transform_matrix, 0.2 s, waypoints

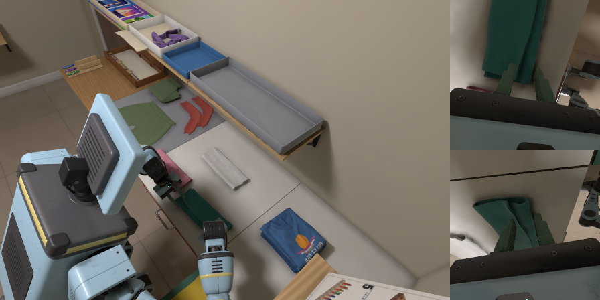R 459 -258 808, 18 31 -93, -97 -7 -21, 34. L 448 -36 807, 22 -39 -89, -98 -6 -21, 34. Base. Camera 195 -604 1831, 44 49 -75, 76 -64 3
right matrix: 0.129 -0.975 0.181 0.459 -0.949 -0.069 0.306 -0.258 -0.286 -0.212 -0.935 0.808; gripper: 0.034
left matrix: -0.026 -0.976 0.217 0.448 -0.919 -0.063 -0.390 -0.036 0.394 -0.210 -0.895 0.807; gripper: 0.034
base: 0.000 0.000 0.000

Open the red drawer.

right matrix: 0.129 -0.976 0.174 0.454 -0.950 -0.071 0.303 -0.257 -0.284 -0.204 -0.937 0.818
left matrix: -0.022 -0.978 0.208 0.444 -0.919 -0.062 -0.390 -0.032 0.395 -0.200 -0.897 0.817
